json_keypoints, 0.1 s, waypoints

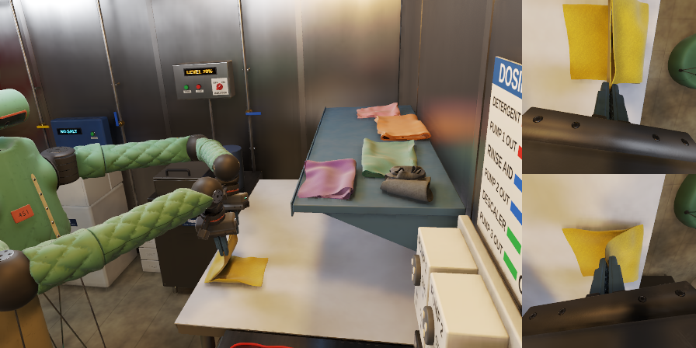R 824 8 1008, 5 20 -98, -97 -23 -10, 3. L 810 140 1005, 11 -22 -97, -99 10 -13, 3. Base. Camera 1285 -1011 1646, -29 89 -34, 96 28 -8
{"right": {"points": [818.3, -15.5, 1125.4, 835.3, 10.5, 1008.9, 813.4, 5.3, 1006.7]}, "left": {"points": [796.8, 165.9, 1121.4, 798.5, 140.7, 1003.5, 820.8, 138.6, 1006.5]}, "base": [0.0, 0.0, 0.000]}

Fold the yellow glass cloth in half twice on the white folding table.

{"right": {"points": [863.2, -12.1, 1099.5, 862.5, 12.2, 981.5, 840.9, 7.1, 982.6]}, "left": {"points": [841.6, 168.8, 1096.2, 826.8, 142.6, 979.5, 847.2, 140.6, 979.2]}, "base": [0.2, -0.2, 0.000]}
